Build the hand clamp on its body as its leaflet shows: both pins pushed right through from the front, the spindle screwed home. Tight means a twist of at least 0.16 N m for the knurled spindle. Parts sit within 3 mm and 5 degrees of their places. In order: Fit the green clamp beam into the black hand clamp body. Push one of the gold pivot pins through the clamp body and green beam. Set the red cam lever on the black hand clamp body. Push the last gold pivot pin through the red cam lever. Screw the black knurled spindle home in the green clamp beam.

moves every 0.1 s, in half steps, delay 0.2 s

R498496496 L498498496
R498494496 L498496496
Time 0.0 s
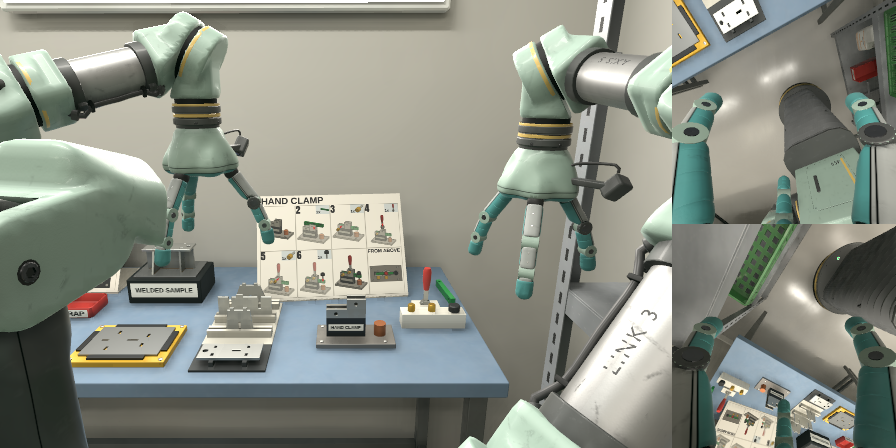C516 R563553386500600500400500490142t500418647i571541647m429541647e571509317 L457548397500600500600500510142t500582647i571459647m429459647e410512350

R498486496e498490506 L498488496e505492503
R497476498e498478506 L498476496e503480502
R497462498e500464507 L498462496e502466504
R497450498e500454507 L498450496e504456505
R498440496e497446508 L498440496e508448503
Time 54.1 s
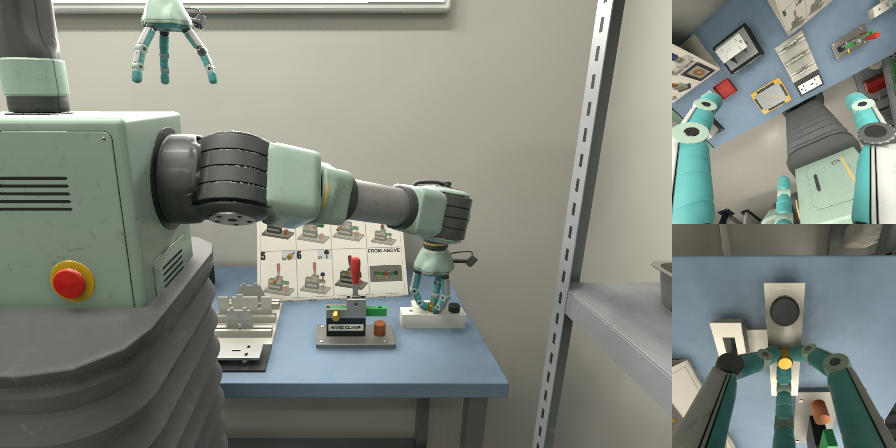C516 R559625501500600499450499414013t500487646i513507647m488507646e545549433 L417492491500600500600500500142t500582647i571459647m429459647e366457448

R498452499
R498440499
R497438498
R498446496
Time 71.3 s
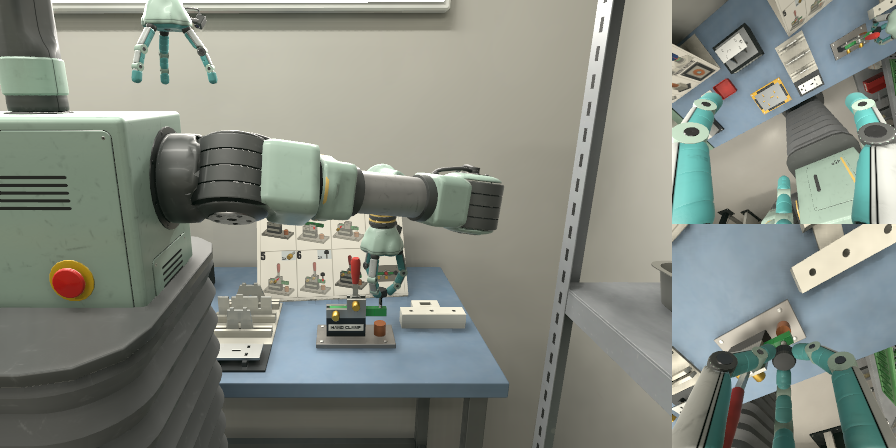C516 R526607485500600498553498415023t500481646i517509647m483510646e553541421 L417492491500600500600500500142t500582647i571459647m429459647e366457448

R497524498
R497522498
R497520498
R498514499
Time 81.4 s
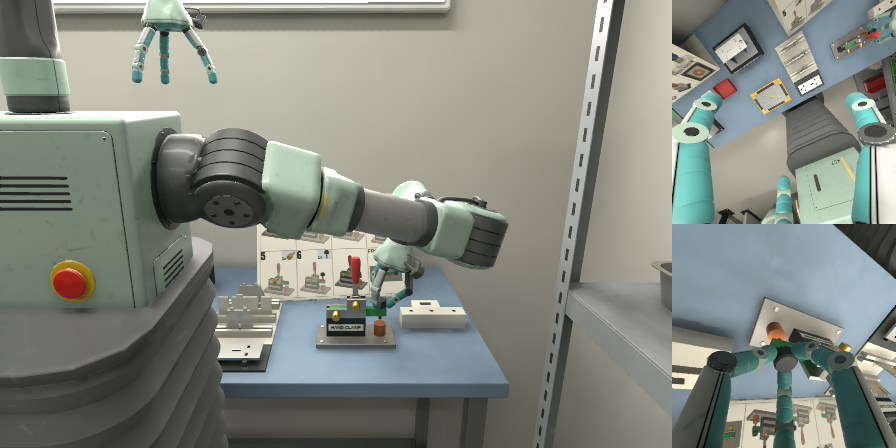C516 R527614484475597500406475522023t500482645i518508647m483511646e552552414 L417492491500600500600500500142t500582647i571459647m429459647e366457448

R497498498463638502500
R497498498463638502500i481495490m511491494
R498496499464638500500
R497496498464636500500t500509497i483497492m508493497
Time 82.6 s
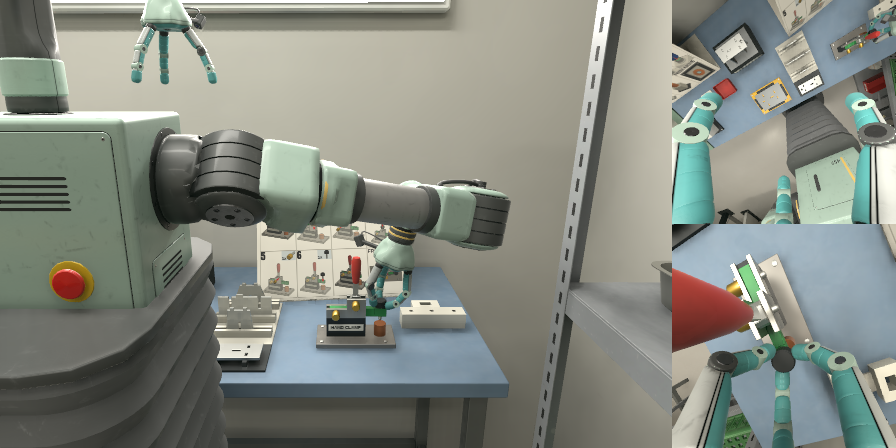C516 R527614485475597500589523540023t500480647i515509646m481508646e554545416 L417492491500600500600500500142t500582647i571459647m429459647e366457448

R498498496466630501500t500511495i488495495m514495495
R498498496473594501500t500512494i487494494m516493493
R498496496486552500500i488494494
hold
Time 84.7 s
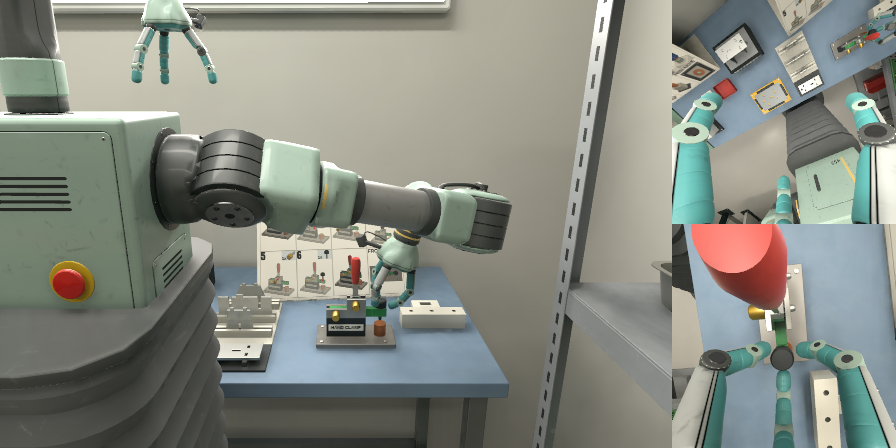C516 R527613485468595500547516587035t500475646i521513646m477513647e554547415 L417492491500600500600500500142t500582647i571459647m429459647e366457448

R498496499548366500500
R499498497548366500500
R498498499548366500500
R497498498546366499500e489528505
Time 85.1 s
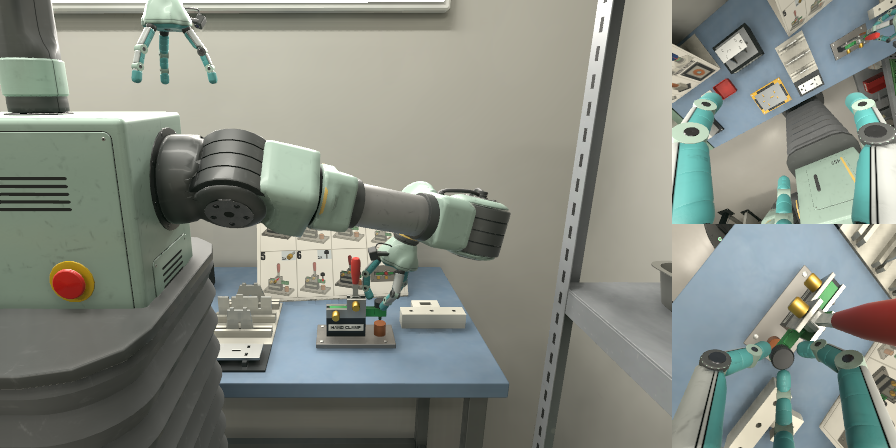C516 R527613484467594500474491596036t500475646i522513646m477513647e553549414 L417492491500600500600500500142t500582647i571459647m429459647e366457448

R497496498546366499500
R498496496546366499500
R499496497546366499500
R497496498548366500500
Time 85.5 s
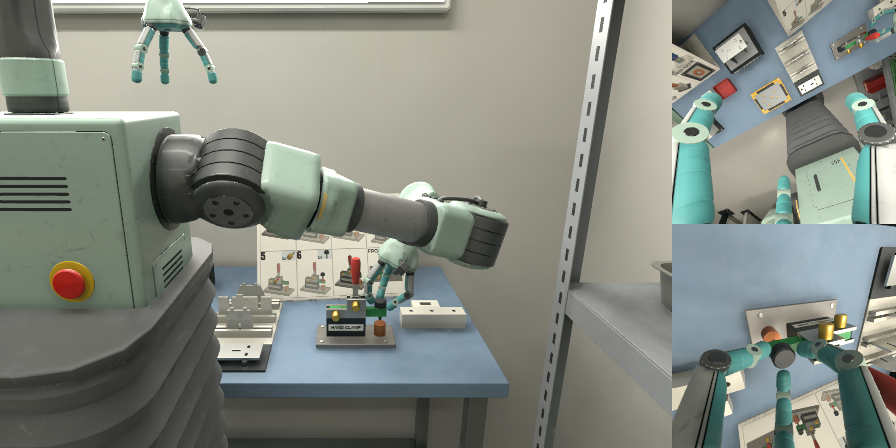C516 R527613485467594500417471547036t500475646i522513646m477513647e552553414 L417492491500600500600500500142t500582647i571459647m429459647e366457448

R497496498548366500500
R498496496548366500500e485534505
R497498498546366499500
R498498496546364499500
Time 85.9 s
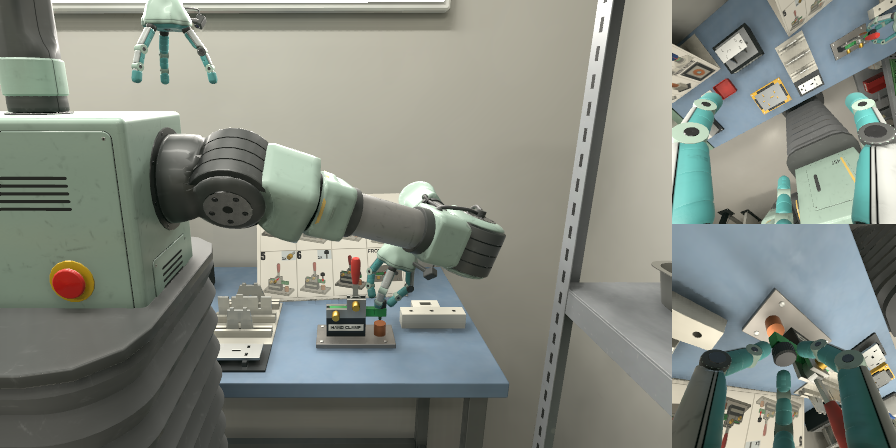C516 R527613485467595500410469469036t500475646i522513646m477513647e551556414 L417492491500600500600500500142t500582647i571459647m429459647e366457448

R499498497546366499500
R498496499548366500500
R498496499548366500500e479538510
R497496498546364499500
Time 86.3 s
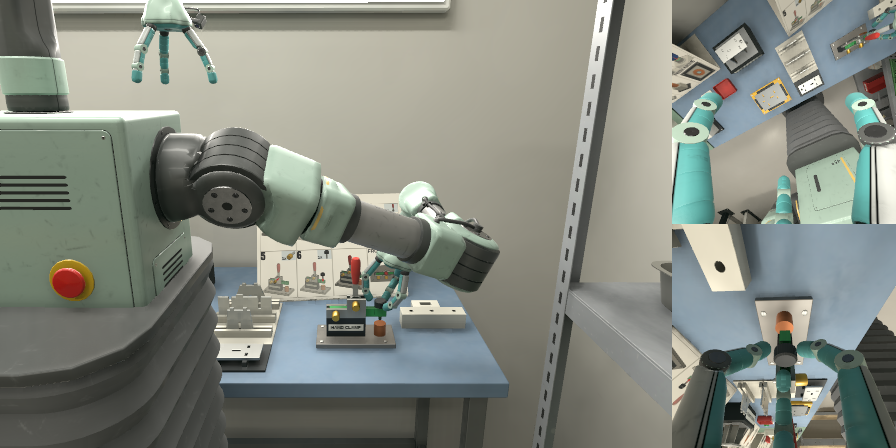C516 R527613484467595500459486410036t500475646i522513646m477513647e549561414 L417492491500600500600500500142t500582647i571459647m429459647e366457448

R498498496544364495500
R497498498540372493500
R497498498530408494500
hold
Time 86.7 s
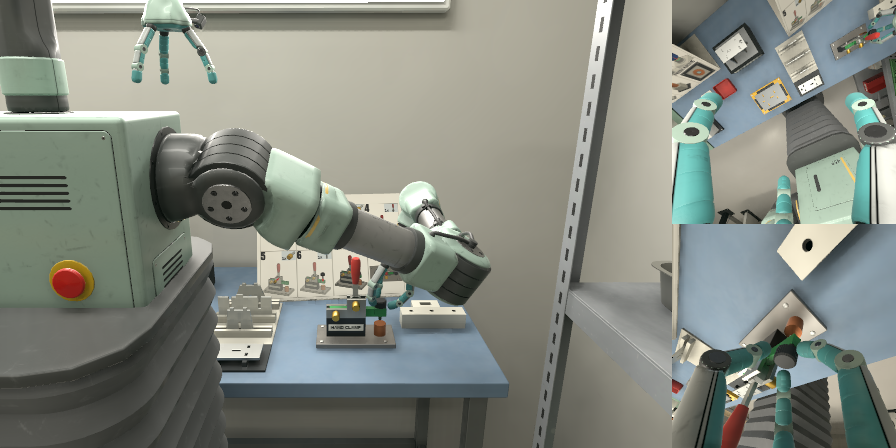C516 R527613484468595500542514410036t500475646i522513646m477513647e545568415 L417492491500600500600500500142t500582647i571459647m429459647e366457448

R498498496507482497500
hold
hold
hold
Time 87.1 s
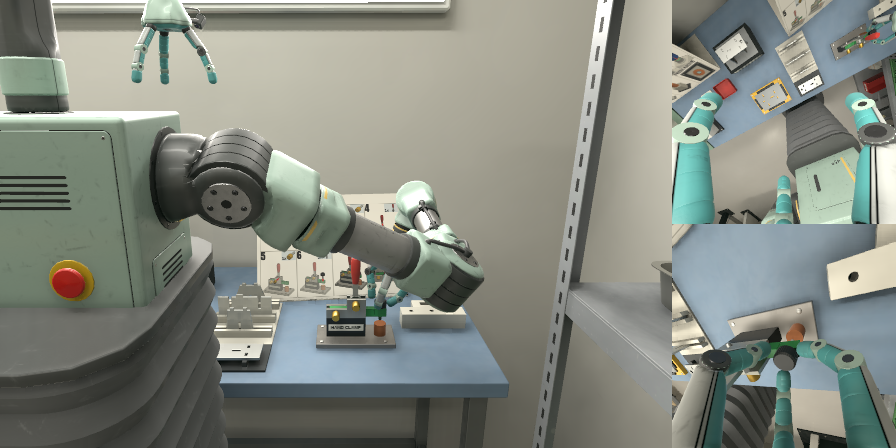C516 R527613485471596500568521429036t500475646i522513646m477513647e544570415 L417492491500600500600500500142t500582647i571459647m429459647e366457448

R497498498499500497500t500505500i496498500m505498499
R497500498497508493500
R497500498488544492500t500505500m505498500e500498507
R497498498477586495500t500505500i496498500m504498500
R498498499468618498500t500505500m499500500
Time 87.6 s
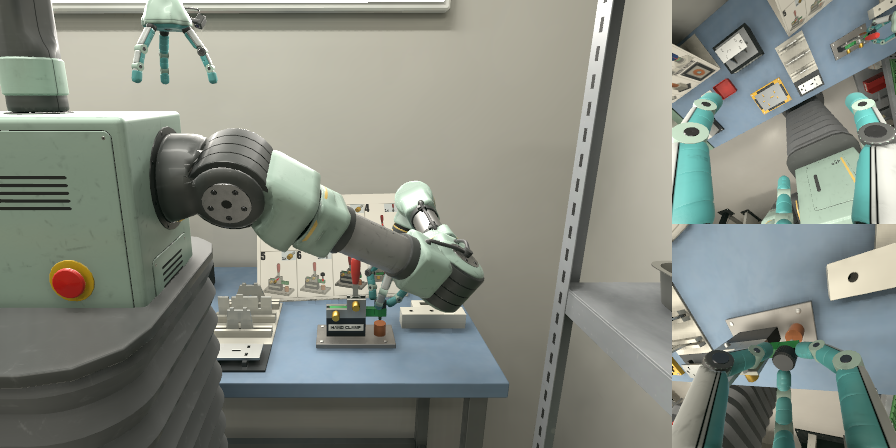C516 R527614484472596500568519429029t500478646i520511646m480512646e544570415 L417492491500600500600500500142t500582647i571459647m429459647e366457448

R498498499464632500500t500501500i499500500m502498499
R499500497464636500500t500504497i493497496m508494496e513472502
R498500496464638500500t500507496i488495494m513492494
R497498498464638500500i488496495
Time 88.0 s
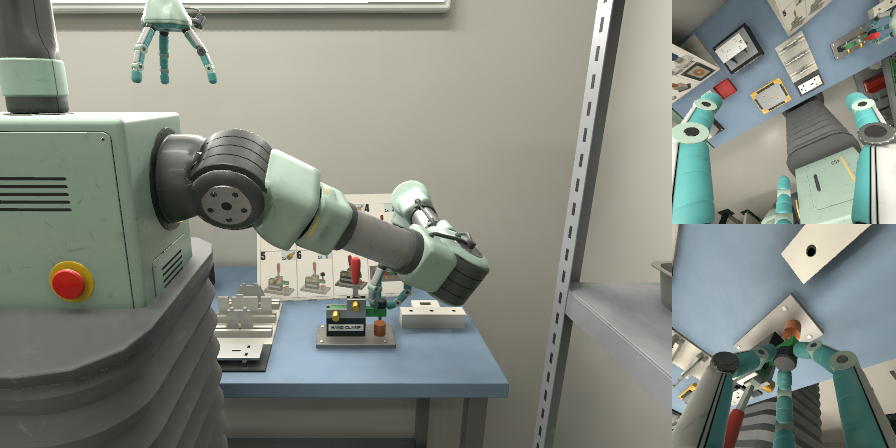C516 R527614485474597500521505402026t500482647i519510647m481512647e546566415 L417492491500600500600500500142t500582647i571459647m429459647e366457448

R497496498464638500500
R497496498462638499500t500507497i487497495m511491494
R495494497462638499500i486497494
R495494497462638499500t500508497i484497493m512489493e506482506
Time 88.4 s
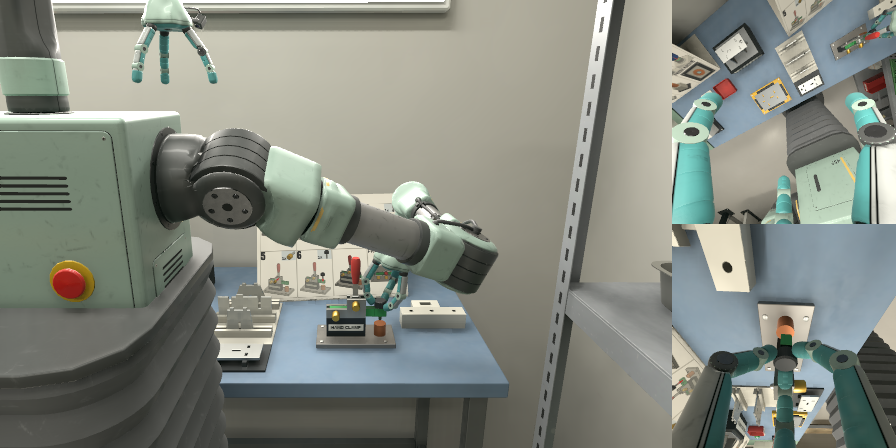C516 R527614485474597500446486417024t500483645i519508646m483512647e549561414 L417492491500600500600500500142t500582647i571459647m429459647e366457448

R495494497464638500500i483496492m514489492
R495496497464638500500t500509496
R494496498463638502500m515490492
R494498498463636502500
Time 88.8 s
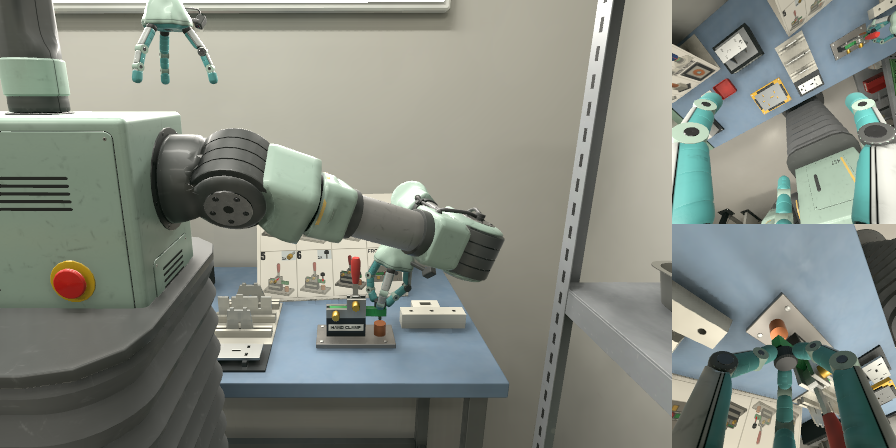C516 R527614484475597500403475492023t500483645i518509646m483511646e551556414 L417492491500600500600500500142t500582647i571459647m429459647e366457448

R496498499463636502500
R496500499463636502500
R496498499463638502500
R496498499464638500500i482496491m513491494
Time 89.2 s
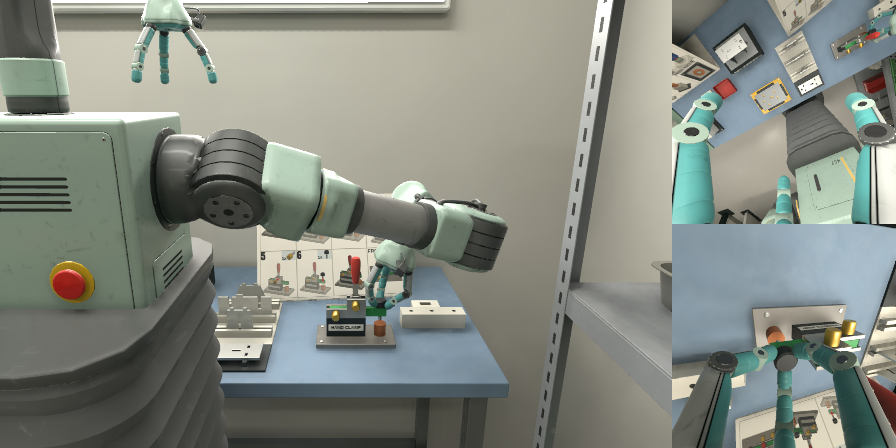C516 R527614484475597500421479558023t500483645i518510646m483511646e552553414 L417492491500600500600500500142t500582647i571459647m429459647e366457448

R496496499464638500500
R496494499464638500500m511492495
R497494498463638502500
R497496498463638502500
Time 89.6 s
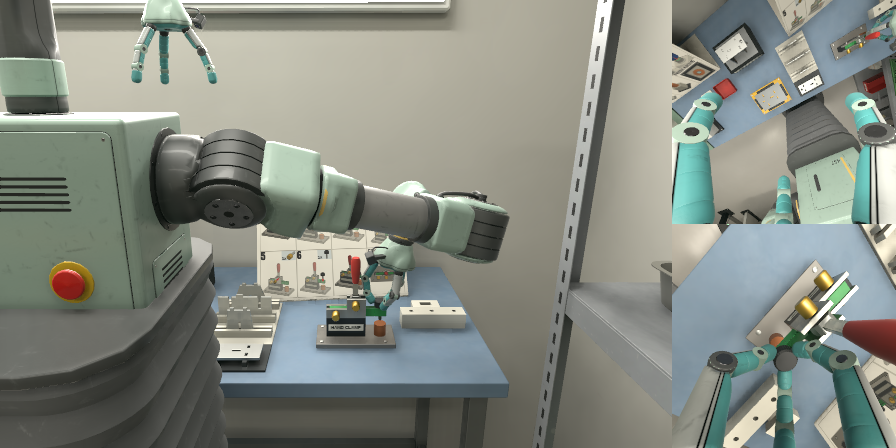C516 R527614484475597500486496599023t500482646i519509647m485510644e553550415 L417492491500600500600500500142t500582647i571459647m429459647e366457448

R497498498463638502500t500511495i481497491m511494496
R497500498464638500500
R498500499464638500500
R498500499464638500500
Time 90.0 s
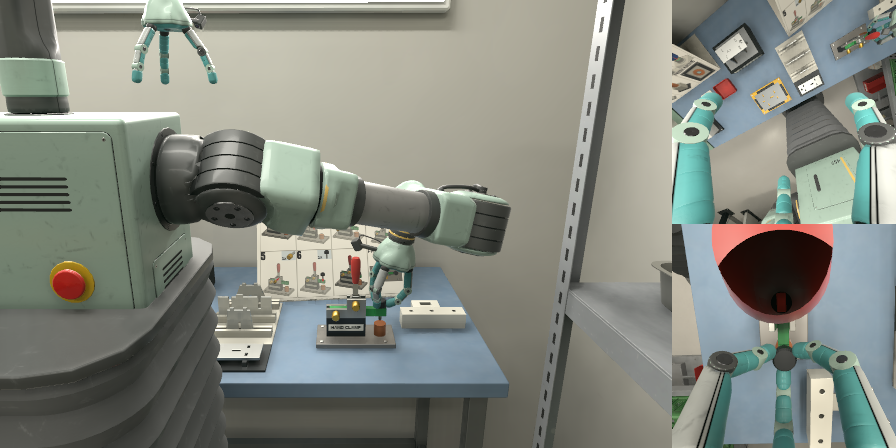C516 R527614484475597500559515579023t500481646i518509646m484509644e553547415 L417492491500600500600500500142t500582647i571459647m429459647e366457448

R498500499463638502500i484495492m513496496
R499500497463638502500
R499500497466630501500i487494494m516496494
R499500497474594500500m517495492
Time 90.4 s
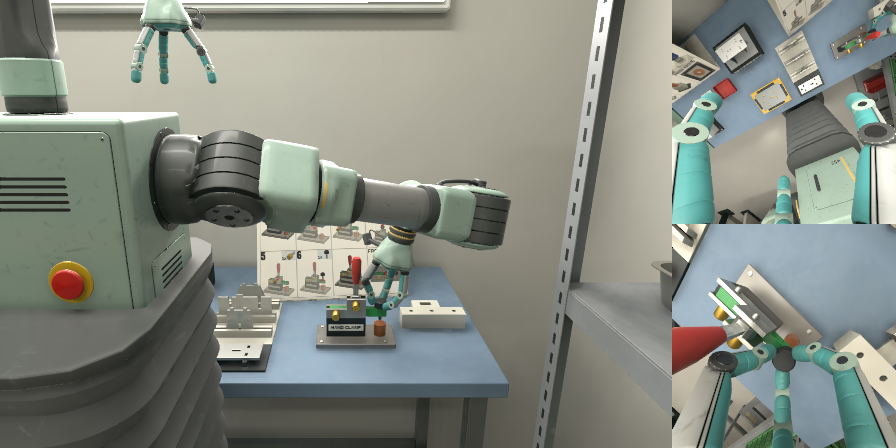C516 R527614485474597500597525501023t500482646i515510644m481509646e554545416 L417492491500600500600500500142t500582647i571459647m429459647e366457448

R498500496486552500500
R498500496
hold
hold
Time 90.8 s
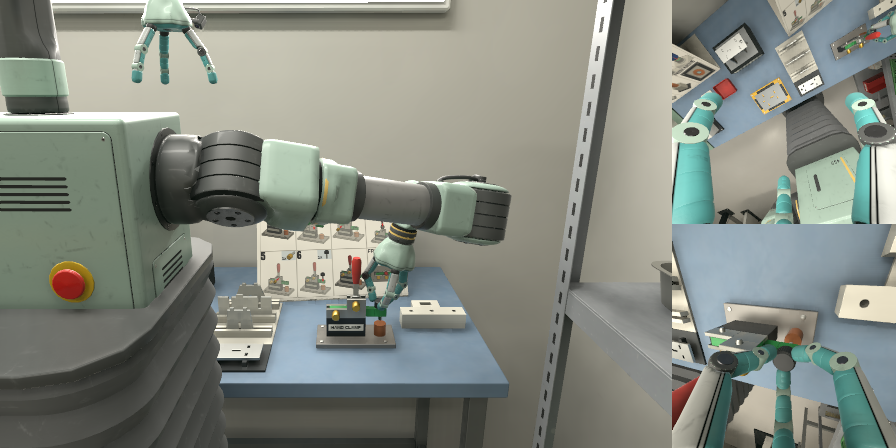C516 R527614485474597500585523452022t500482646i515510644m481510647e554544416 L417492491500600500600500500142t500582647i571459647m429459647e366457448

R499498497499500504500t500508496i491496496m513495494
R501494496502492508500t500503499i497498499m505498498
R501494496512458510500t500499500i501500500m499500500
R501494496526416512500t500498500i501501500m498501500
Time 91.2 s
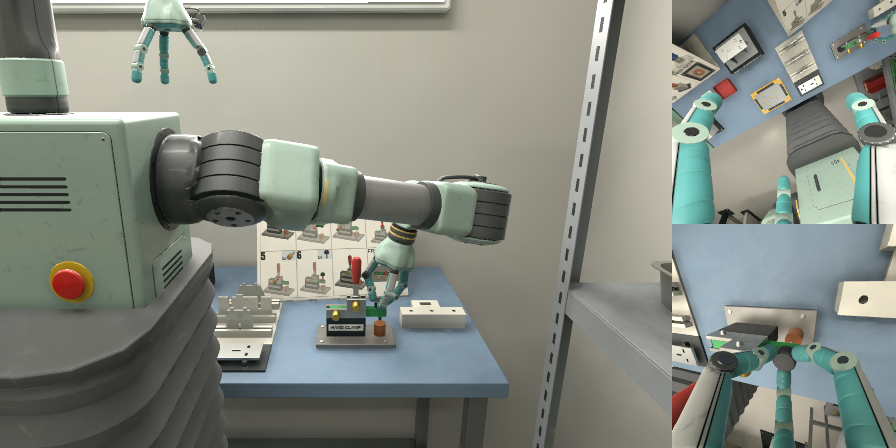C516 R527614485472596501583524450023t500482646i516510644m481511647e554544416 L417492491500600500600500500142t500582647i571459647m429459647e366457448

R499496497538382508500t500497500i503502501m498502500
R499496497543368504500t500497500i503501500m497502500
R498496499545366501500t500497500i502501500
R497496498546366499500t500497500i502500501
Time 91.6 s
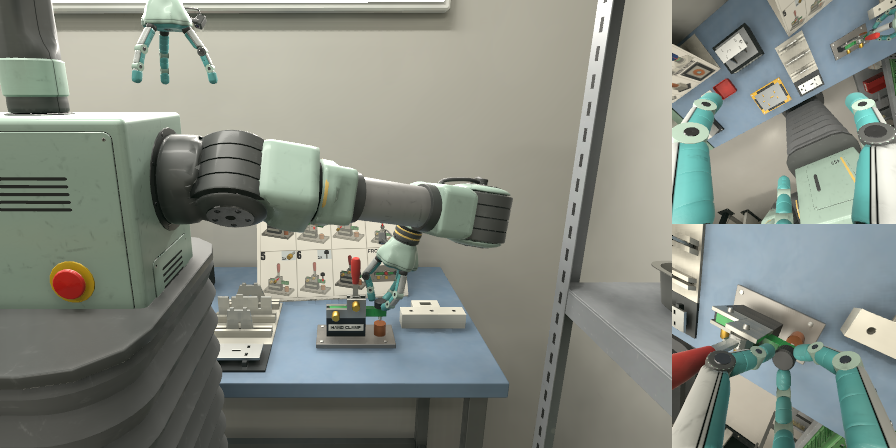C516 R527613484467595500594532495028t500479646i518511645m479512647e554545415 L417492491500600500600500500142t500582647i571459647m429459647e366457448

R497496498548366500500t500497500i502501501e492526504
R497496498548364500500i502501501
R498498496547364502500i502501501m500500499
R499498497546366499500
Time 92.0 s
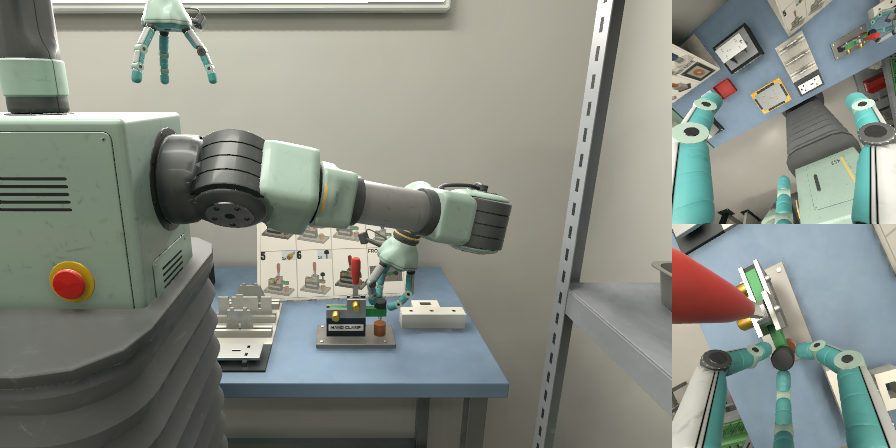C516 R527613485468595500569524568034t500475646i520512645m477513647e554547415 L417492491500600500600500500142t500582647i571459647m429459647e366457448

R499498497546366499500
R498496499546366499500
R497496498546366499500
R497496498545366501500
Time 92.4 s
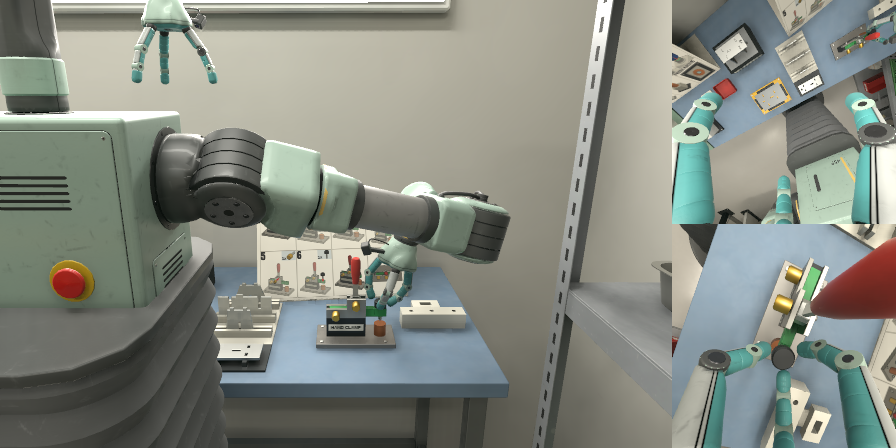C516 R527613484468595500502500600035t500475646i522513646m477512646e553550414 L417492491500600500600500500142t500582647i571459647m429459647e366457448

R498496496548366500500
R499496497548366500500
R499498497548366500500
R497498498546366499500e486534507
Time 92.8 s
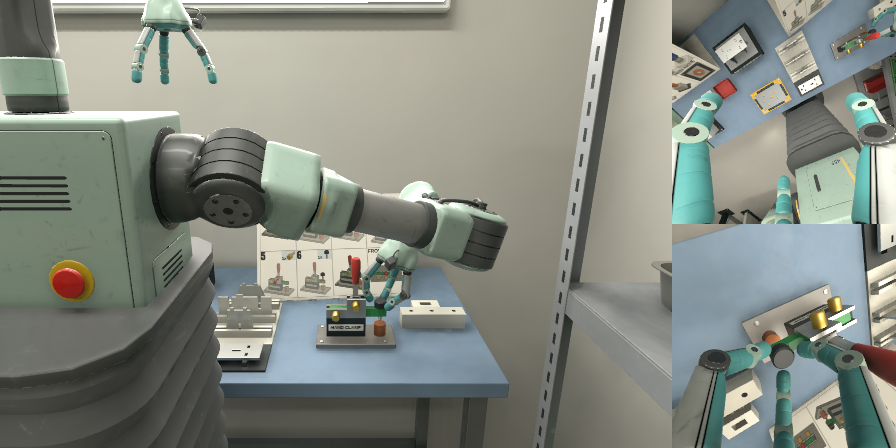C516 R527613484467595500433477571035t500475646i522513646m477512646e552553414 L417492491500600500600500500142t500582647i571459647m429459647e366457448

R497498498546366499500
R497496498546366499500
R497496498546364499500
R499496497546364499500
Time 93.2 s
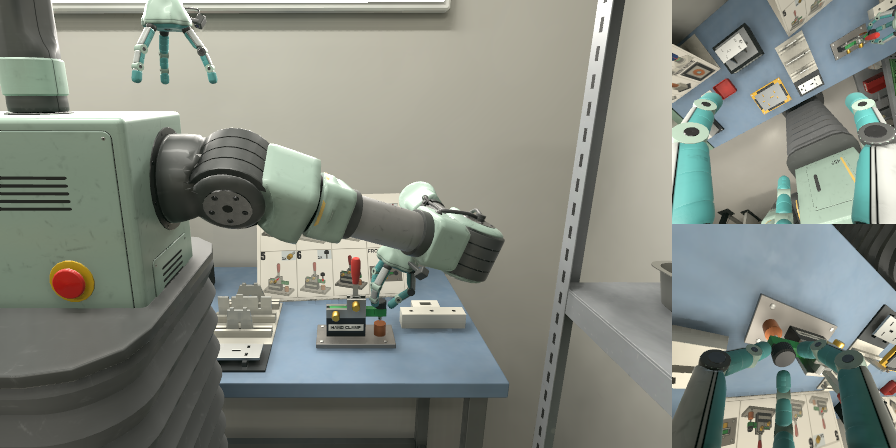C516 R527613485467594500406467489035t500475646i522513646m477513646e550558414 L417492491500600500600500500142t500582647i571459647m429459647e366457448

R498498496546366499500
R499496497548366500500e480538508
R497496498547366502500
R497496498547366502500
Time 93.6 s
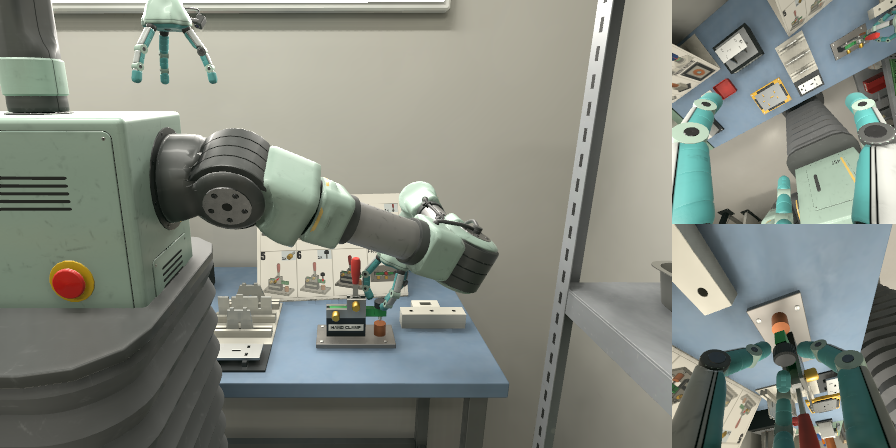C516 R527613484468595500442480421035t500475646i522513646m477513646e548563414 L417492491500600500600500500142t500582647i571459647m429459647e366457448

R497498498546366499500
R499498497546366499500e472540513
R497498498545364496500
R497498498542372494500
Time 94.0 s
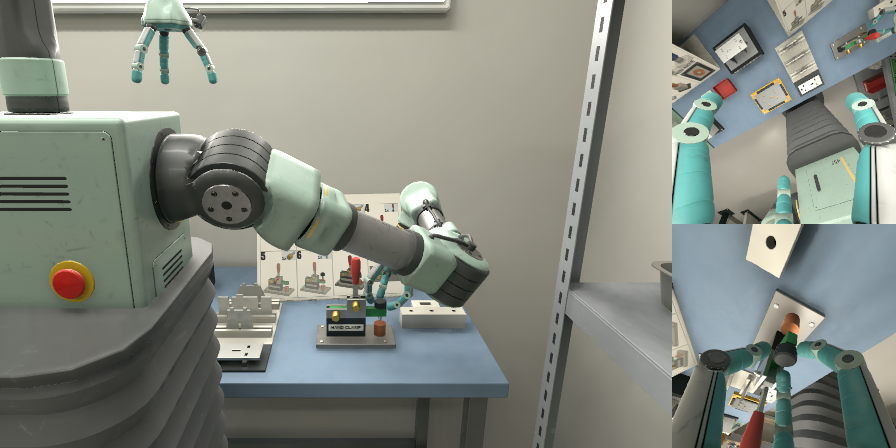C516 R527613485467594500505502400035t500475646i522513646m477513646e546567414 L417492491500600500600500500142t500582647i571459647m429459647e366457448

R497498498532408492500
R497498498518450495500
hold
hold
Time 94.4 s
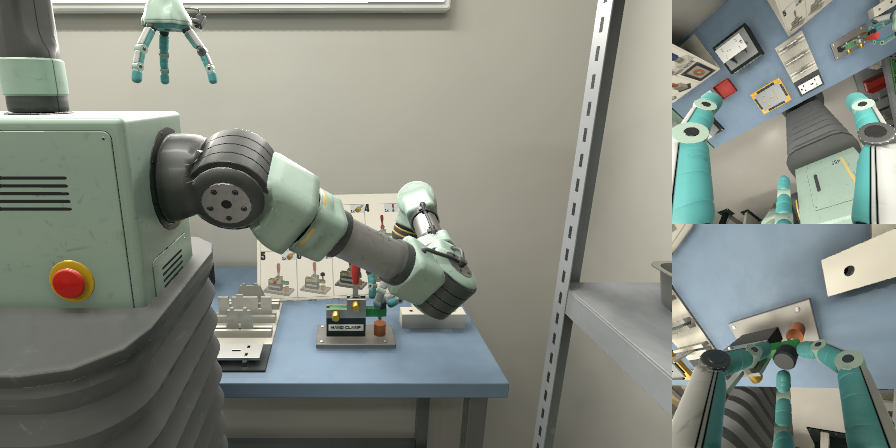C516 R527613485470595500565520426035t500475646i522513646m477513646e542573416 L417492491500600500600500500142t500582647i571459647m429459647e366457448

R499496497
hold
R499496497499500497500t500504500i497498500m504498500
R497500498500500493500
R497500498494522491500i497498500
R497500498483564493500t500504500i496498500m504498500e505490503
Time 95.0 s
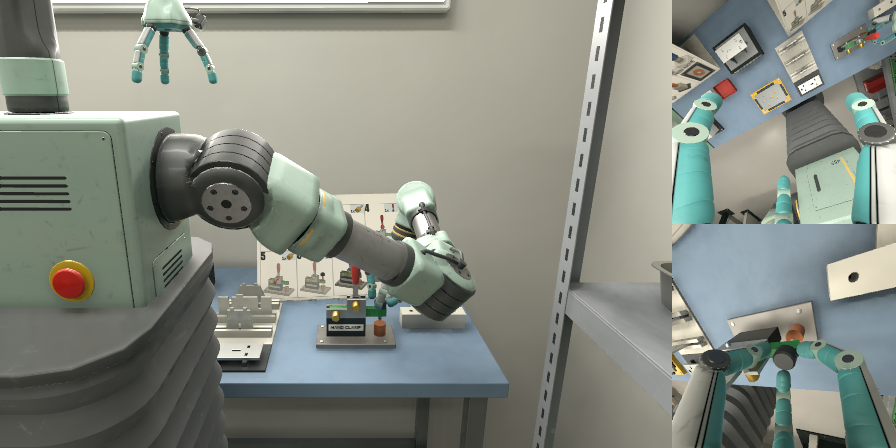C516 R527613484471596500567521429034t500476646i521513646m478512646e542574416 L417492491500600500600500500142t500582647i571459647m429459647e366457448

R497498498471604497500m500501500
R497498498467628500500t500504500i496498500
R499500497464636500500t500501499i496499498m504497498e517472499
R498500496464638500500t500504497i490496495m511492495
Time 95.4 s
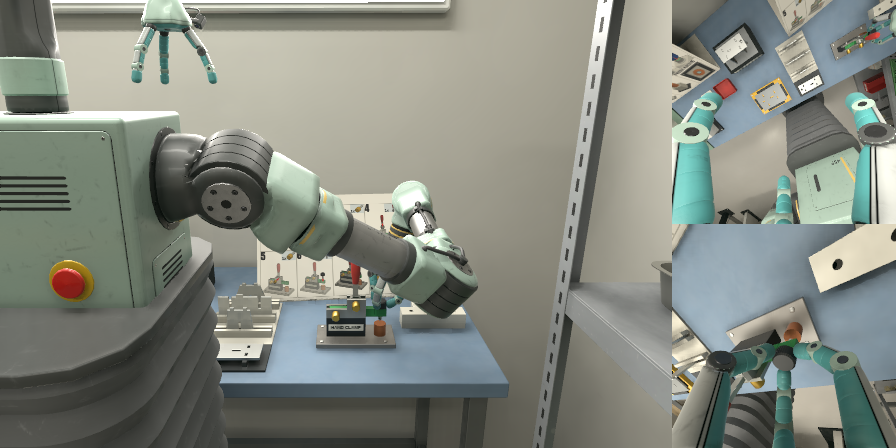C516 R527614485474597500547512413026t500480646i519510647m481512647e543572415 L417492491500600500600500500142t500582647i571459647m429459647e366457448

R498500496464638500500t500507496i486495493m514491493
R497496498464638500500t500508497i485496494m514491493
R497496498464636500500t500506498i486498495m511492495
R497494498462638499500t500505498i488499495m510493495e511474505
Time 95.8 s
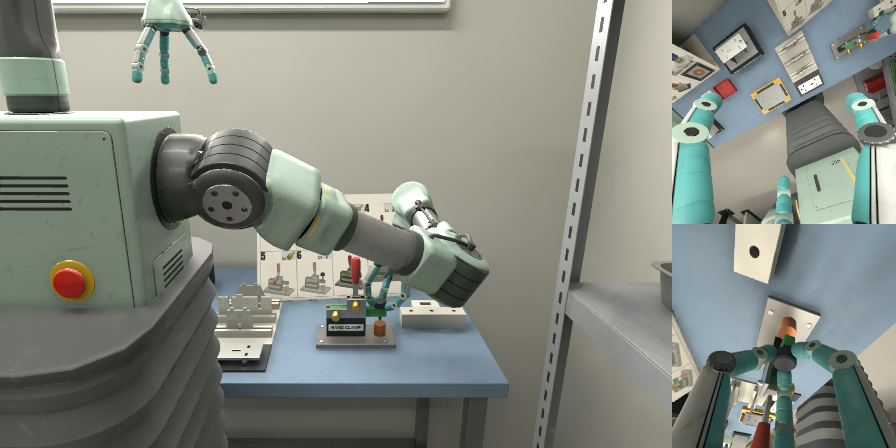C516 R527614484474597500472493404024t500482645i518508646m482511646e546566414 L417492491500600500600500500142t500582647i571459647m429459647e366457448

R497494498462638499500i486499494m509491495
R497494498462638499500i487499495
R495494497464638500500i486498494m511491494
R495496497464638500500t500507498i485497493m513491493
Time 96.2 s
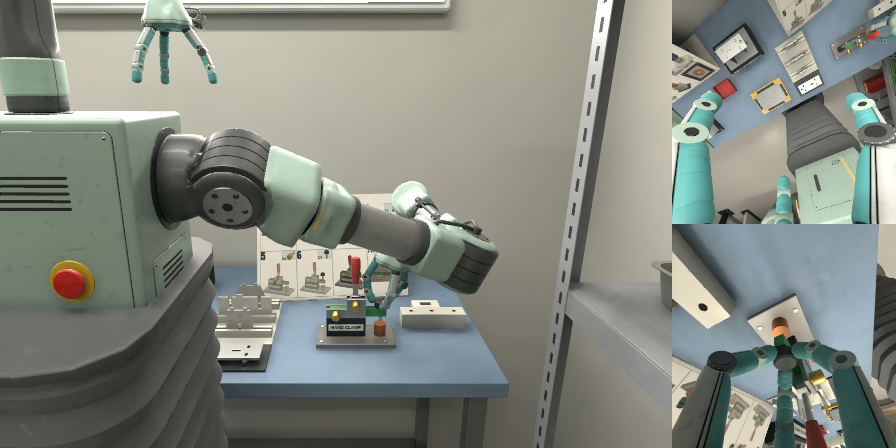C516 R527614484475597500414478454023t500482645i518509646m482511646e549561414 L417492491500600500600500500142t500582647i571459647m429459647e366457448

R497498498464638500500t500504499i488498495m510493495
R497500498463636502500t500506498i487497494m511493494
R496500499463636502500t500507497i485496493m512492494
R498500499463638502500t500509497i483495492m513491494
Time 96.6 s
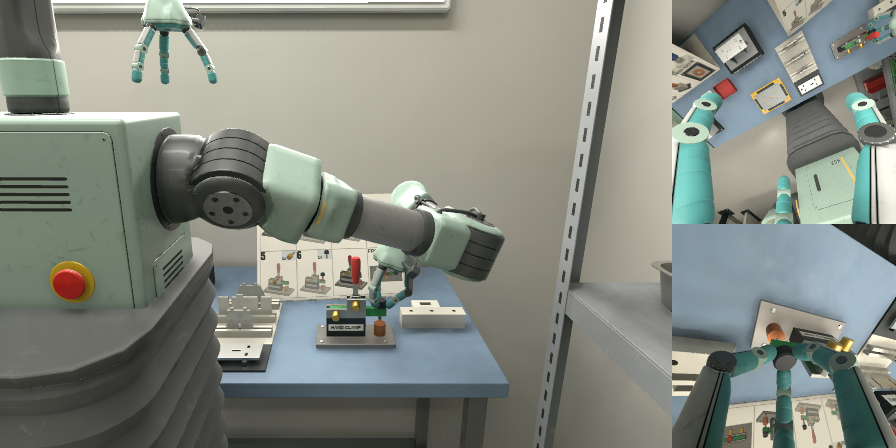C516 R527614484475597500408476532023t500482645i517510646m482510646e551556414 L417492491500600500600500500142t500582647i571459647m429459647e366457448

R498498499464638500500e501490506
R498498499464638500500t500509496m512492495
R498498499464638500500t500510495m511493495
R498498496461638501500
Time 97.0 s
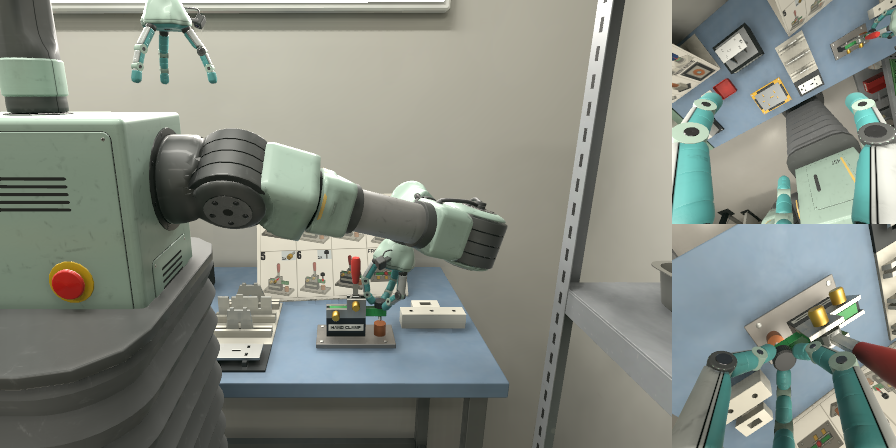C516 R527614484474597500458489590023t500481646i517510646m483509645e552553414 L417492491500600500600500500142t500582647i571459647m429459647e366457448

R498498496461638501500
R498500496461638501500
R497500498462638499500
R497502498464638500500t500511495i484494492m510494497
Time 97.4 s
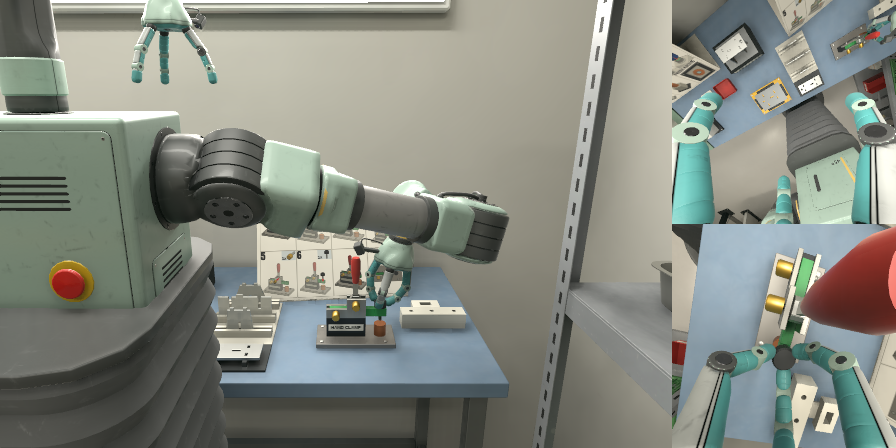C516 R527614485474597500543511590023t500480646i517510646m484509644e553549415 L417492491500600500600500500142t500582647i571459647m429459647e366457448

R498504496464636500500
R498504496464636500500
R497504498461636501500i487495494m514494494
R497502498461638501500
